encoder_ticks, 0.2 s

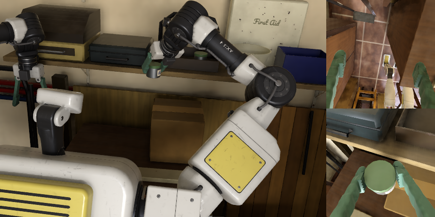R joints 163 37 -85 97 -78 13 132, 619 -164 372, 64 37 -67, 49 -87 0, 47. L joints 169 21 -132 80 -83 49 134, 592 291 188, 0 0 -100, 0 -100 0, 124. Torso joints 460. Camera -475 -285 743, 90 6 -44, 10 -99 6
3904,2469,1086,3152,1165,2198,3548,47,3966,2282,550,2955,1098,2609,3570,124,460

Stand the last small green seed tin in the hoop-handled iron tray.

3936,2446,1057,3015,1149,2242,3438,37,3969,2281,549,2953,1096,2611,3567,124,459
